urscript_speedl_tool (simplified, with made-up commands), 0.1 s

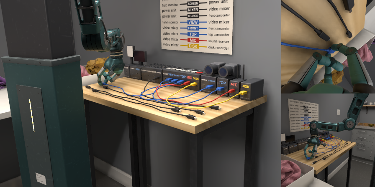R -190 340 1503, -48 82 31, -69 -57 44, 28, tips 0 29 107, 17 10 153, -17 10 153. Base. Camera 355, -1 26 97, 100 5 0

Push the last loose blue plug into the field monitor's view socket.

speedl(in_tool([-0.020, 0.029, -0.085, 0.01, -0.42, 0.63]), a=5)
rq_move(230)
set_thumb([0.000, 0.000, 0.000])
set_index([-0.017, -0.008, -0.009])
set_middle([0.009, -0.009, -0.010])
set_base([0.000, 0.000, 0.00])
